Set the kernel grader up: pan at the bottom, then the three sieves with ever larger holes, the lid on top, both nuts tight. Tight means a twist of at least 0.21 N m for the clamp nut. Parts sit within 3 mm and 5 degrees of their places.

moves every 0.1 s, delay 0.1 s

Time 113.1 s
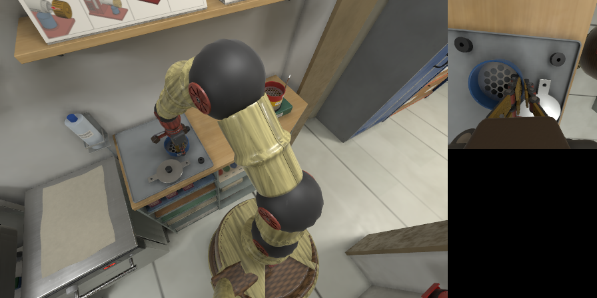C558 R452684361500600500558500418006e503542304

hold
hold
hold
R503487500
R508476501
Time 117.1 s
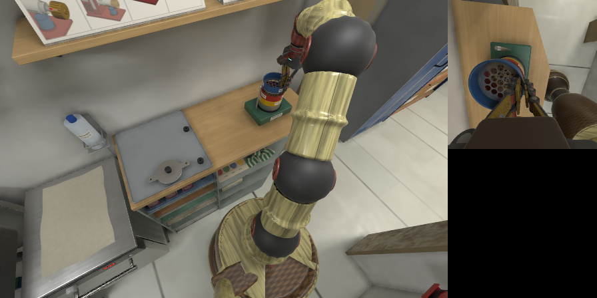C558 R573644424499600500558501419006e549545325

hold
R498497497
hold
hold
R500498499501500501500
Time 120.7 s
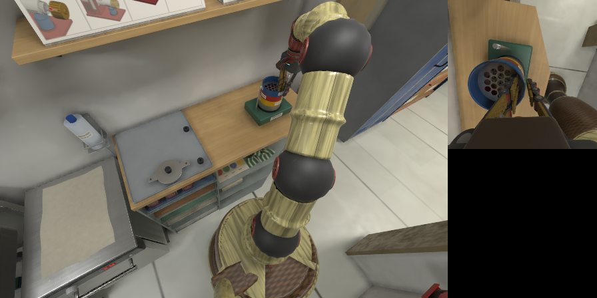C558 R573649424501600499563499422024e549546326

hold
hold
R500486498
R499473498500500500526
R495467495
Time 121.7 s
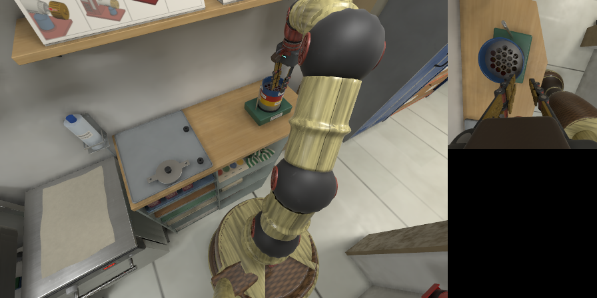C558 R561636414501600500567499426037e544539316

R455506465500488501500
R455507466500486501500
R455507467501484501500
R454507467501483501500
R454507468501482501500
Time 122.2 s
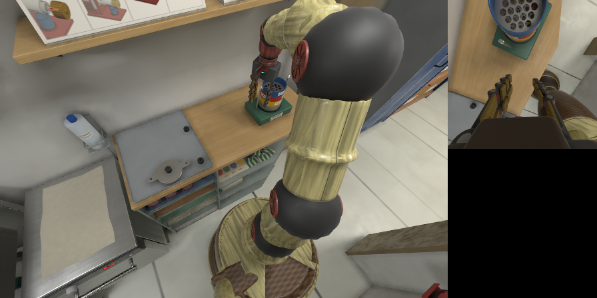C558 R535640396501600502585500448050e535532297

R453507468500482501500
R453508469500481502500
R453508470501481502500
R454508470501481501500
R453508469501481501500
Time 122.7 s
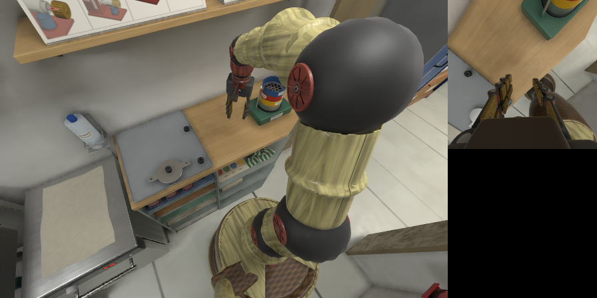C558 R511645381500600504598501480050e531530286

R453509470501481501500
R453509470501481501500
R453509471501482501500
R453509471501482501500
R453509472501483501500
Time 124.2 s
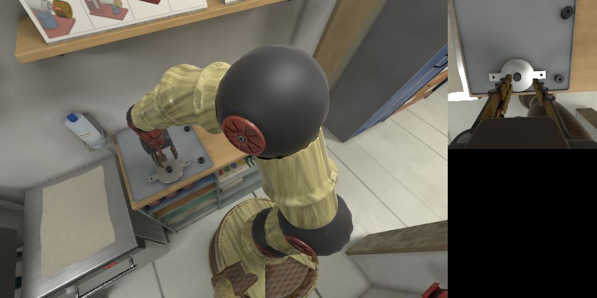C558 R441667339497600508589499546050e512534285

R495511497
R499505500
hold
hold
hold
hold
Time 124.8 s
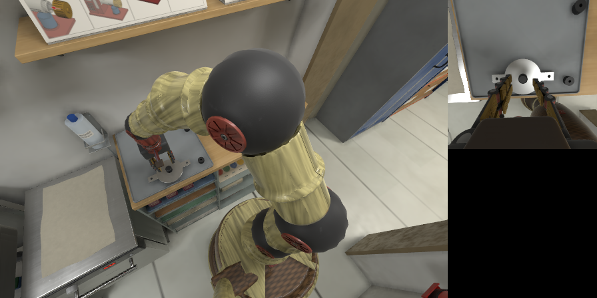C558 R439670339496600508589500546050e509535286

R502498500
R503498501
hold
hold
hold
R502508499
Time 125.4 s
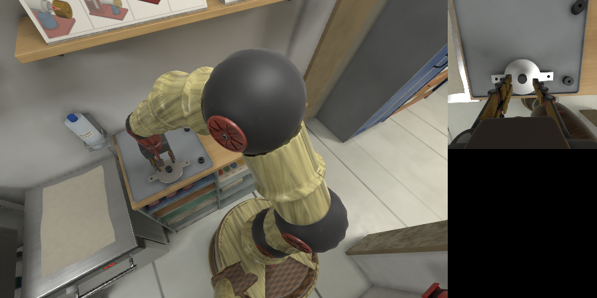C558 R439670339496600508589500546050e509535286

R503518499
R503523499500499500500
R502520500
R501515499
R501510499
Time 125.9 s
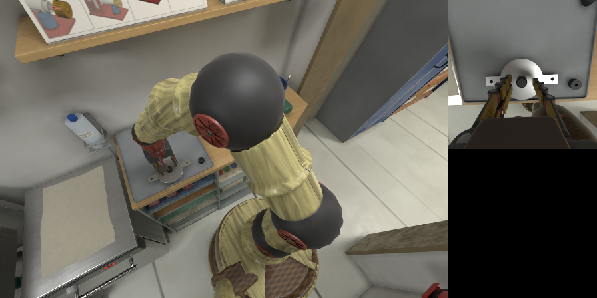C558 R440680339496600508588500547050e505538289

R502504499
Re491497507
hold
R501499500500500500460
R501499500500500500460
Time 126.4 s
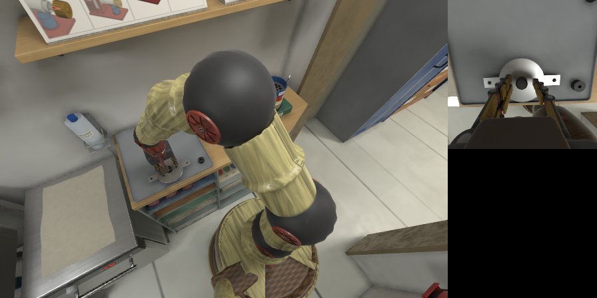C558 R440682339496600508588500547050e503538290

R501498499500500500460
hold
hold
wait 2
R502499500
hold
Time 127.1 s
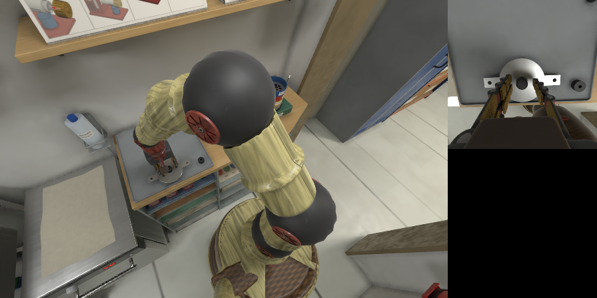C558 R440682339496600508588500547047e503538290

R502498500500500500460
R501498500500500500464
hold
hold
hold
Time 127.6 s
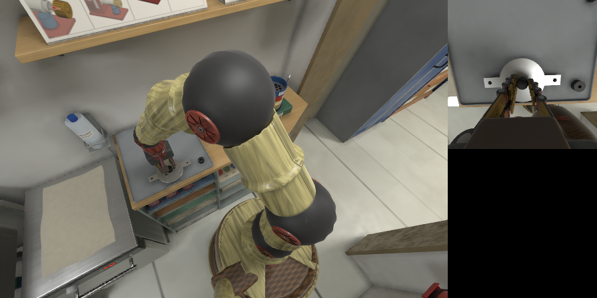C558 R440682339496600508588500547027e503538291

hold
hold
R503486501
R506474504
R517464511
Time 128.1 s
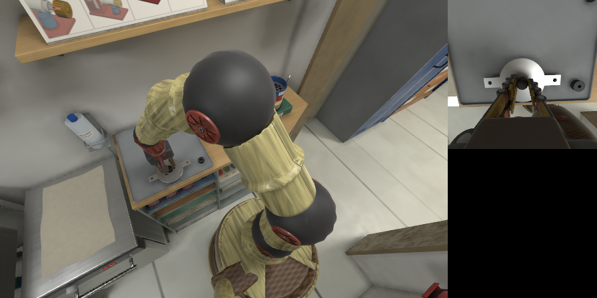C558 R441679339496600508588500547026e506536288

R529463519
R535464526
R538469529
R539472530
R540473530
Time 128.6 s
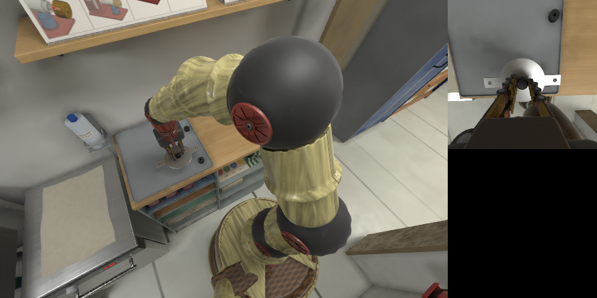C558 R456662351495600507588501547026e519531284

R541473531
R542474531
R542475531
R542475531
R542476532
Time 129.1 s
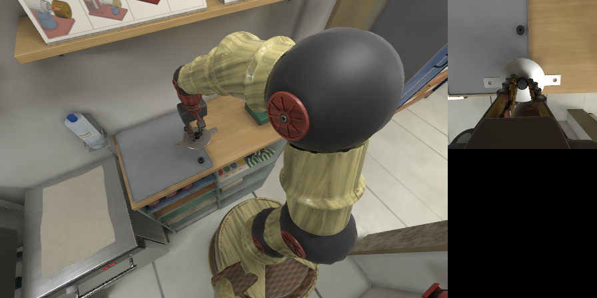C558 R477650367495600507588501547026e527529283

R542477532
R542477532
R542477532
R543478532
R543479532
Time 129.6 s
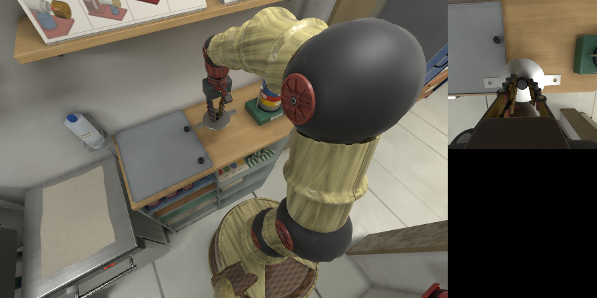C558 R498639383495600507588501547026e530529286

R543479533
R543481532
R543482533
R543482533
R543483533
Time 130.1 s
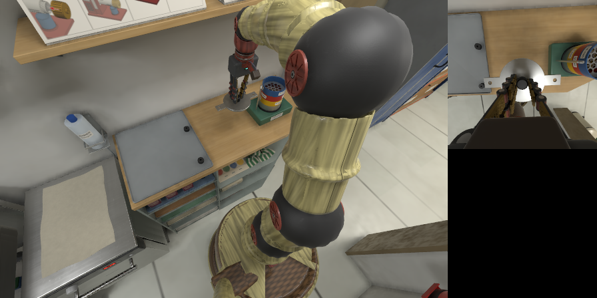C558 R520629400495600507588501547026e534531296

R543485533
R543487533
R543489533
R542491533
R542493533
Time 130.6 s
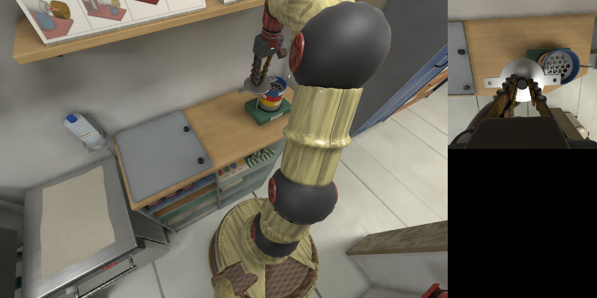C558 R543623418495600507588501547026e540536311

R542497533
R539501531
R531508525
R521514517
R510514507
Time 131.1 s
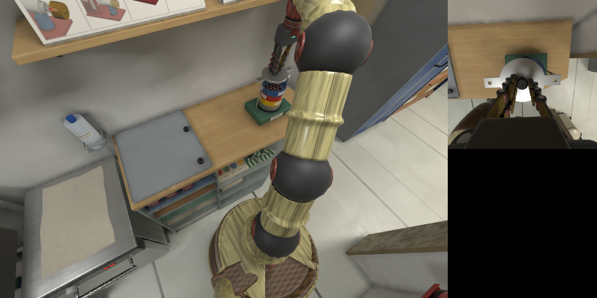C558 R563626433495600507588501547026e547544326

R502510500
R498505497
hold
hold
R500498499
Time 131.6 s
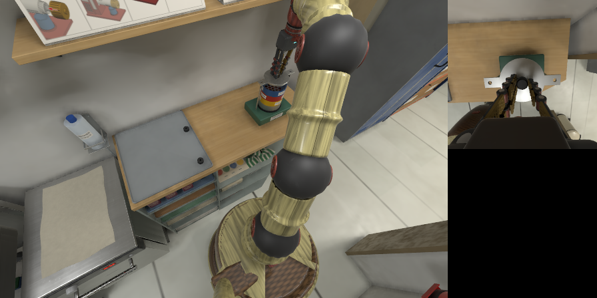C558 R565630435496600508588500547026e547545327

R500498499
hold
hold
hold
R499497497
R498497497
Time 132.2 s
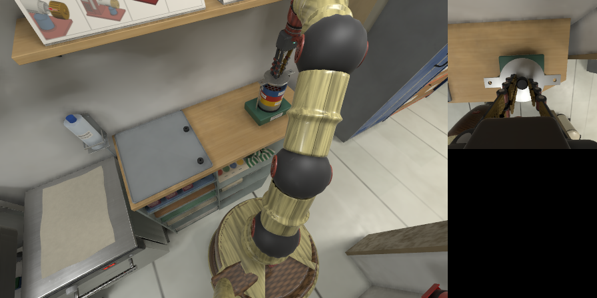C558 R565630435496600508588500547026e547545327

R498497497
hold
R499497498
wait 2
R500499498
R500501497
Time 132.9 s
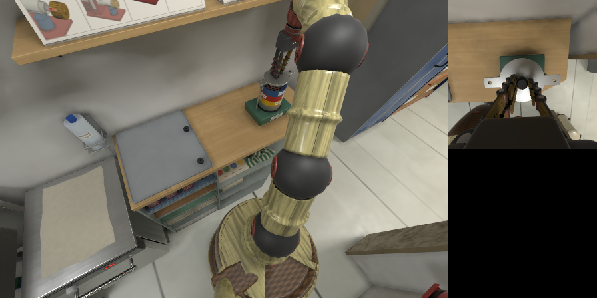C558 R564630434496600507588500547026e547545326

R500502497
R500502498500499499500
R499502499
R499503499500500500500
hold
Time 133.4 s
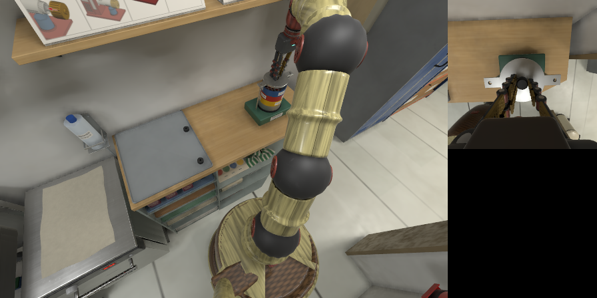C558 R564633434497600507588499547026e547545327

hold
hold
hold
R499502498
R499506498
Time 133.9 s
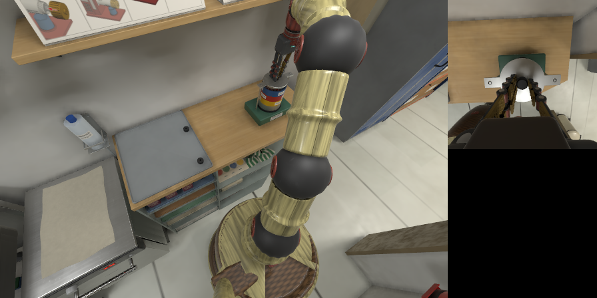C558 R564634434496600507588500547026e547545327

R499508498
R500506498
R500505498
R499506499500500500519
R499502499
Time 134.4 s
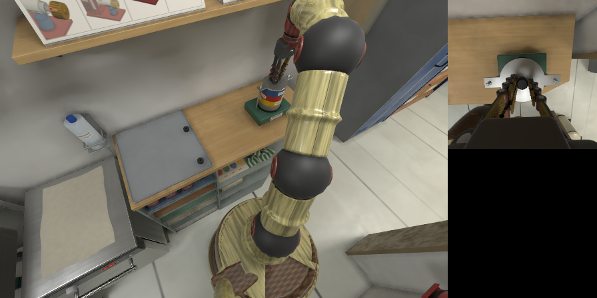C558 R564638434496600507588500547026e547546328

hold
hold
hold
hold
hold
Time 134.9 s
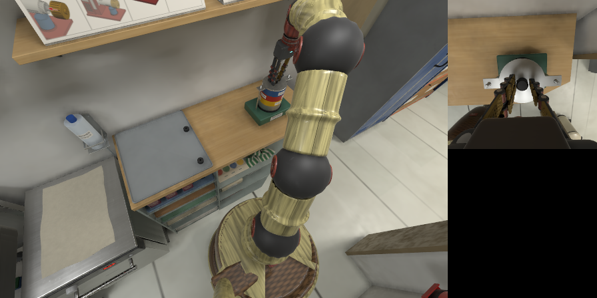C558 R564639434496600507588500547041e547546328

hold
hold
hold
hold
hold
R499486498
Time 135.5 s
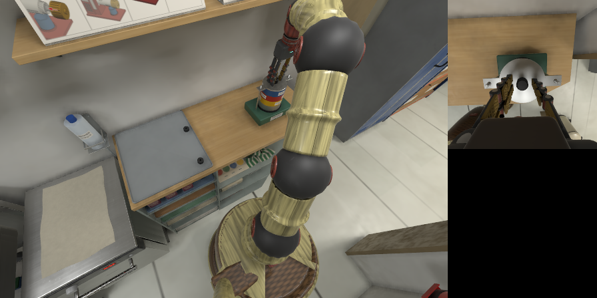C558 R564639434496600507588500547046e547546328

R498474497
R492469493500499500500
R483474487500498500500
R469483480500496499500
R459492473500493499500
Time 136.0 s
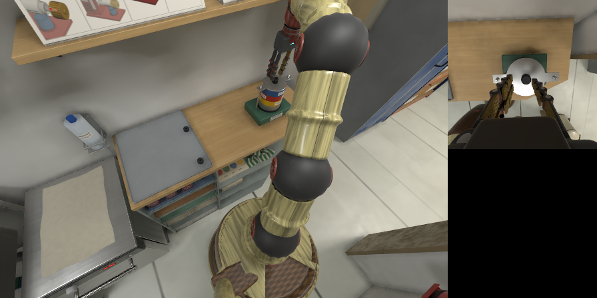C558 R559628431496600507587500549046e544541321

R453501469500489498500
R453505469500486498500
R453510470500483499500
R454513472500482499500
R453516474499480498500
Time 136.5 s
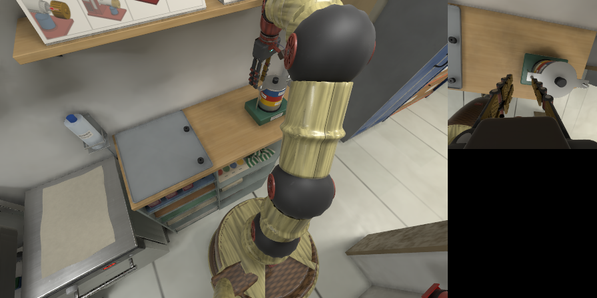C558 R538630418498600507575497566046e537536311

R453517475499479498500
R452519477500479498500
R452519479500479498500
R452520481499478498500
R452521484499478498500
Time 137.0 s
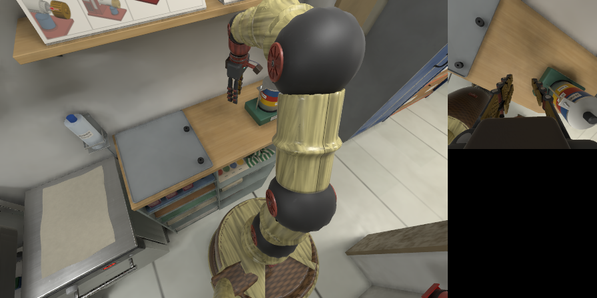C558 R510641405501600506542494591046e527535305

R451521487499479499500
R450521489500480499500
R450520491500482499500
R450520492499483499500
R450520495499485499500
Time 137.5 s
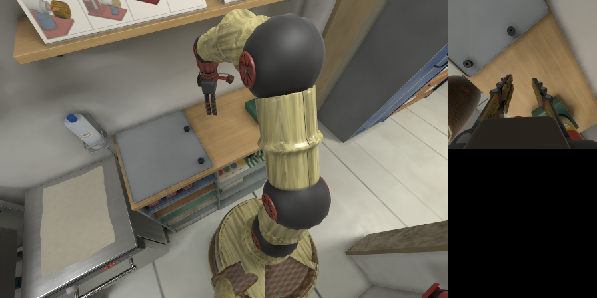C558 R484653400503600506506494600046e517539309

R450521497500487500500
R451523497500491500500
R455523498500494501500
R464524499500497501500
R476523500
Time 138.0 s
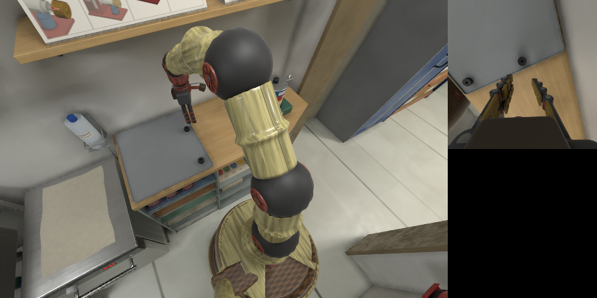C558 R458666398504600505487495599046e504547317

R488518500
R497512500
R501504500
hold
hold
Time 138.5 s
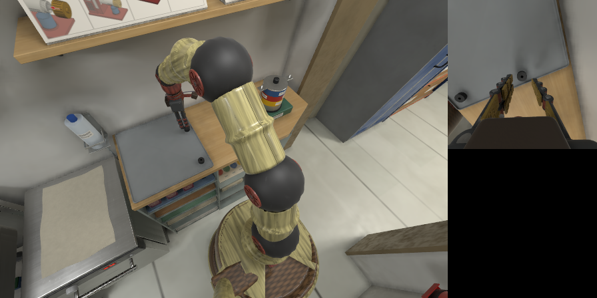C558 R453674398503600505487495599046e501549319

hold
R501499500
hold
R502499500
R503499501
R503499501
hold
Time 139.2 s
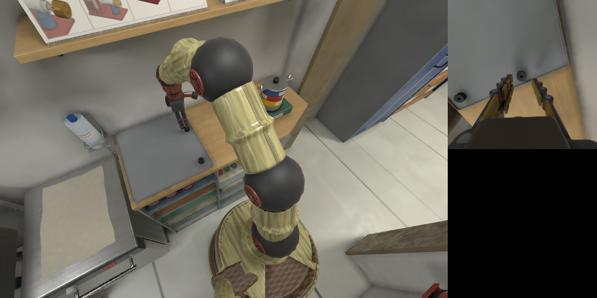C558 R453674399503600505487495599046e501550320

Re497498505
hold
R502500499
R501507499
R501516499
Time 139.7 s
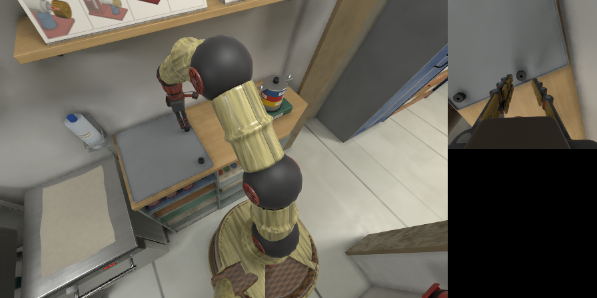C558 R453674399503600505487495599046e501550320

R500521499500500501500
R500520500
R502515499
R502510499
hold
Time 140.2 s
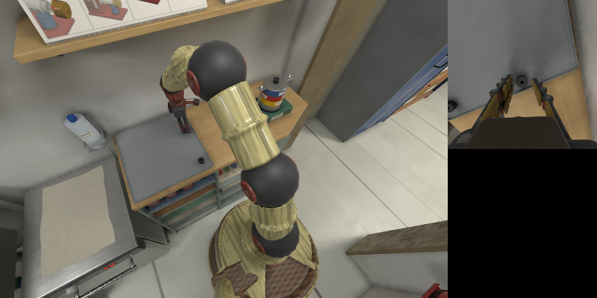C558 R453684399502600505487495599046e499553323

hold
R501498500
R501499500500500500460
R501499500500500500460
R501498499500500500460
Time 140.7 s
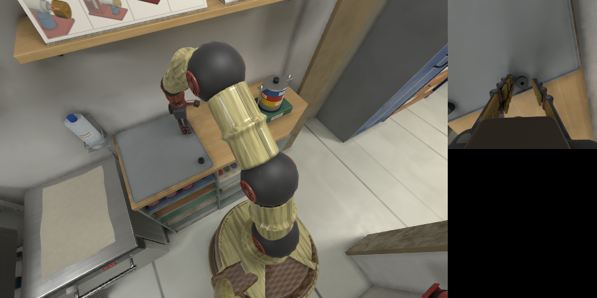C558 R453686399502600505487495599046e498553324

hold
hold
R502499500500500500460
R501499500500500500465
hold
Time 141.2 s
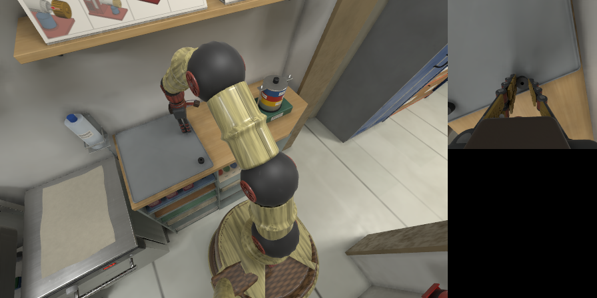C558 R453685399503600505487495599029e498553324

hold
hold
hold
hold
R503487500
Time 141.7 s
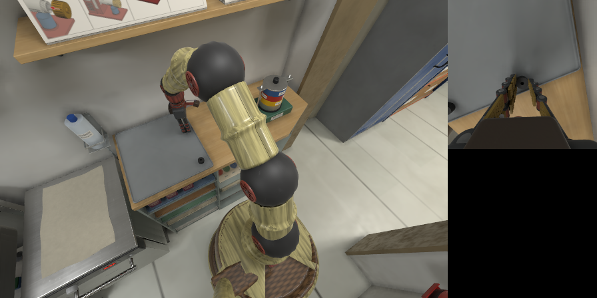C558 R453685399503600505488495599028e498554324

R507475500
R520464501500499500500
R533462501500498500500
R542462503500496500500
R546466504500494500500
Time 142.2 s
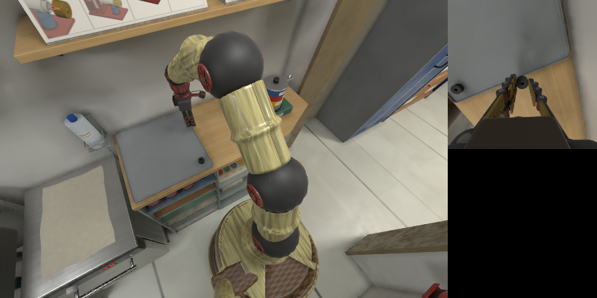C558 R465669400502600506484494599028e508545317

R547470505500493500500
R548471505499492499500
R548471505500491499500
R549472506500490499500
R549473507500489499500
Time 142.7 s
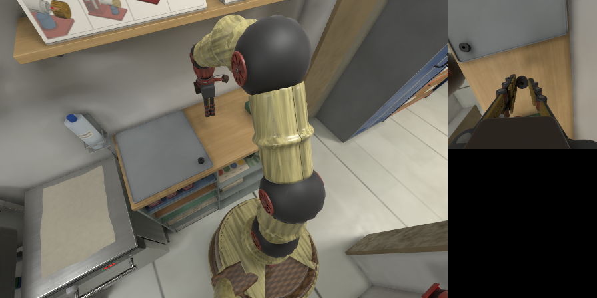C558 R489655402500600506469494595028e521538309

R549473508500488499500
R549474509500488499500
R550474510500488499500
R550474511500487499500
R549475512500487499500
